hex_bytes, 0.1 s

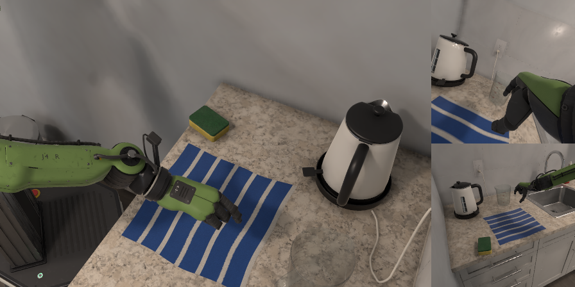R 8 807 476, 43 90 6, 82 -37 -45, 42, tips 15 8 124, 15 86 125, 6 44 74, -10 40 66. Camera 951, 0 78 63, 100 0 0

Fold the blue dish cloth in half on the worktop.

7AB8128347C179C8D19E58068198018017F2800800800800800800800
